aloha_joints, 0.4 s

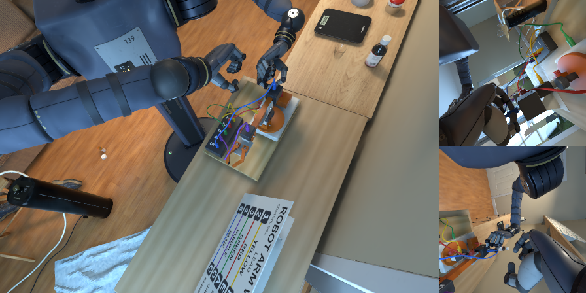R joints 116 2 -103 104 -26 23 84, 304 237 391, 23 58 -78, -86 50 11, 11, tips 17 29 106, 17 66 108, 7 43 74, -10 40 66, -21 39 59. L joints 115 146 -129 126 137 -62 -173, 286 354 243, 94 -23 -25, 25 97 4, 0, tips 18 -35 106, 19 -55 108, 6 -45 62, -10 -43 56, -22 -42 50. Torso joints 800. Base. Camera 665 108 869, -40 2 -91, 39 91 -16
[2.012, 2.551, -2.257, 2.198, 2.392, -1.090, -3.020, 0.00, 0.018, -0.035, 0.106, 0.019, -0.055, 0.108, 0.006, -0.045, 0.062, -0.010, -0.043, 0.056, -0.022, -0.042, 0.050, 2.031, 0.034, -1.798, 1.821, -0.460, 0.407, 1.474, 0.11, 0.017, 0.029, 0.106, 0.017, 0.066, 0.108, 0.007, 0.043, 0.074, -0.010, 0.040, 0.066, -0.021, 0.039, 0.059, 0.800, 0.000, 0.000, 0.000]

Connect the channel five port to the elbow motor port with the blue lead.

[2.062, 2.559, -2.294, 2.161, 2.356, -1.115, -3.009, 0.00, 0.021, -0.053, 0.095, 0.023, -0.038, 0.095, 0.006, -0.045, 0.062, -0.010, -0.043, 0.056, -0.022, -0.042, 0.050, 2.029, 0.030, -1.798, 1.814, -0.459, 0.411, 1.473, 0.12, 0.016, 0.029, 0.106, 0.017, 0.066, 0.107, 0.007, 0.043, 0.074, -0.010, 0.040, 0.065, -0.022, 0.039, 0.059, 0.800, 0.000, 0.000, 0.000]
